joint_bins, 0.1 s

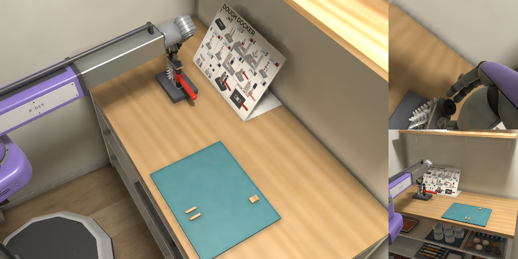R joints 11 93 276 36 -85 -80, 823 -31 163, 2 0 -100, 37 93 0, 33, tips 15 23 122, 24 71 123, 6 71 123, -9 31 78, -18 32 70. Torso joints 708. Base. Camera 27 -942 1172, 45 44 -78, 70 -71 0

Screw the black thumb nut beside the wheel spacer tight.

128 128 129 128 128 128 84 128 130 128 128 127 128 128 128 128 128 128 128 128 128 128 128 128 128 128
